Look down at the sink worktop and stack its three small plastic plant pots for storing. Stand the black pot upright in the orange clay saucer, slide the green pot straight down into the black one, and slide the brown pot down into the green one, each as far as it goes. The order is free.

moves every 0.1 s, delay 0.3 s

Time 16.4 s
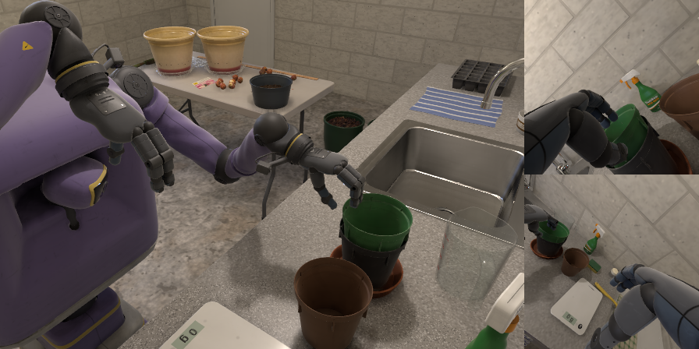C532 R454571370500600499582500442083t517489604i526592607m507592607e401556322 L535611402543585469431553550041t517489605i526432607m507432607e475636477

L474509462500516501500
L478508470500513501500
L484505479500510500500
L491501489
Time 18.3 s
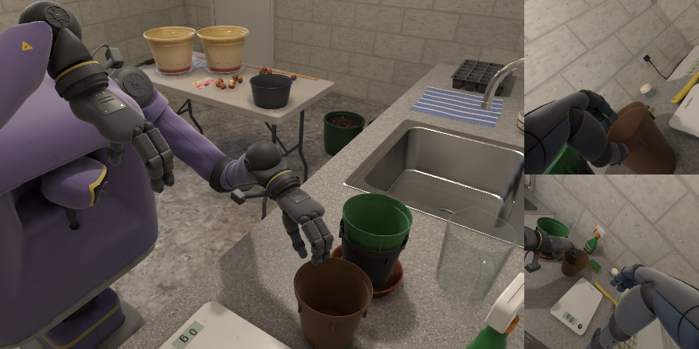C532 R454571370500600499582500442083t517489604i526592607m507592607e401556322 L520622379528587459452550572035t517485605i526435607m507435607e473638470

L498507500t500496500i500505500m500505500
Lt500496500i500505500m500505500
Lt500496500i500505500m500505500
Lt500496500i500505500m500505500
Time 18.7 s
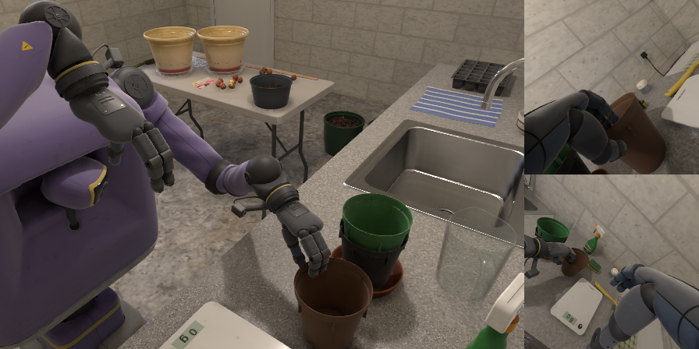C532 R454571370500600499582500442083t517489604i526592607m507592607e401556322 L520629379528587459451550572025t517481605i526441607m507441607e470641472

Lt500496500i500505500m500505500
Lt500496500i500505500m500505500
Lt500496500i500505500m500505500
Lt500495500i500505500m500505500
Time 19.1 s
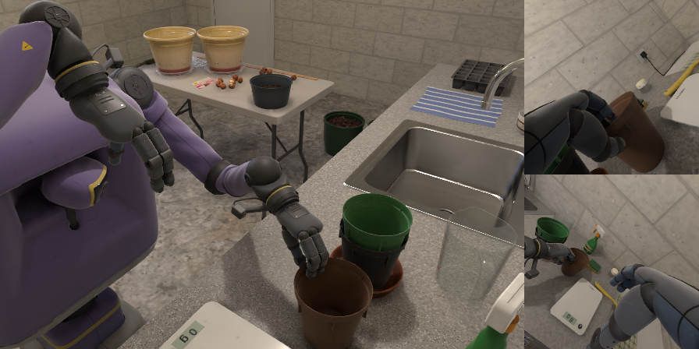C532 R454571370500600499582500442083t517489604i526592607m507592607e401556322 L520630379528587459451550572014t517477606i526447607m507447607e469641472

Lt500495500i500505500m500505500
Lt500495500m500501500
Lt501489496i500507496m500504498
Lt502478490i500514491m500508495
